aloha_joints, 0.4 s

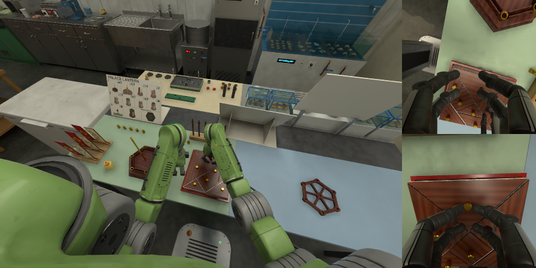R joints -32 1 53 45 137 122 -101, 484 51 934, 2 0 -100, 0 -100 0, 12, tips 18 -15 146, 18 13 146, -18 13 145, -18 -14 146. L joints -3 -52 85 81 116 151 -45, 363 187 1018, -1 2 -100, 96 27 0, 30, tips 18 23 147, 18 -23 146, -18 -23 147, -18 23 147. Torso joints 820. Base. Camera 106 19 1659, 59 14 -79, 24 -97 0
[-0.058, -0.907, 1.476, 1.417, 2.019, 2.643, -0.780, 0.24, 0.018, 0.023, 0.147, 0.018, -0.023, 0.146, -0.018, -0.023, 0.147, -0.018, 0.023, 0.147, -0.559, 0.018, 0.931, 0.792, 2.390, 2.137, -1.755, 0.10, 0.018, -0.015, 0.146, 0.018, 0.013, 0.146, -0.018, 0.013, 0.145, -0.018, -0.014, 0.146, 0.820, 0.000, 0.000, 0.000]

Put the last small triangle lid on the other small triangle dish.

[-0.058, -0.906, 1.475, 1.416, 2.019, 2.643, -0.780, 0.24, 0.018, 0.023, 0.146, 0.018, -0.023, 0.147, -0.018, -0.023, 0.147, -0.018, 0.023, 0.147, -0.484, -0.154, 1.128, 0.873, 2.286, 2.316, -1.842, 0.24, 0.018, -0.023, 0.147, 0.018, 0.023, 0.147, -0.018, 0.023, 0.147, -0.018, -0.023, 0.147, 0.820, 0.000, 0.000, 0.000]
